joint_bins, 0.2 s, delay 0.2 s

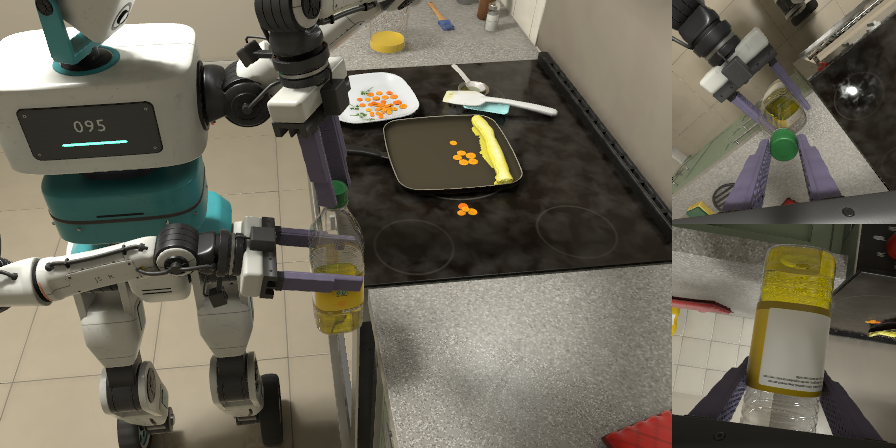R joints 62 -11 -80 85 60 -24 1, 332 385 150, 0 98 -22, -100 0 -1, 77. L joints 2 126 31 114 -56 101 -85, 330 362 298, 11 18 -98, -86 51 0, 35. Torso joints 381. Camera 1008 300 839, -74 7 -67, 10 99 -1

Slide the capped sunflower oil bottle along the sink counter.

129 128 128 128 128 127 129 255 128 128 128 127 128 128 127 0 128
